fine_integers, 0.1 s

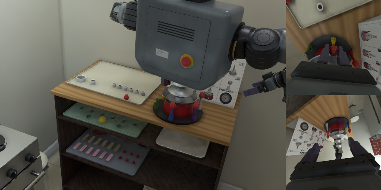R 376 -182 269, 7 76 -64, -100 9 0, 94. L 416 286 123, 0 0 -100, 95 -31 0, 29. Base. Camera -896 -429 861, 73 48 -49, 58 -81 7
37626,-18188,26932,-16161,17608,7488,9400,41554,28643,12258,25468,18386,3,2877,0,0,0

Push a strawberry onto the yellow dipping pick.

37628,-18180,26935,-16161,17606,7489,9400,41520,28751,11738,25468,18384,7,2299,8,2,-1
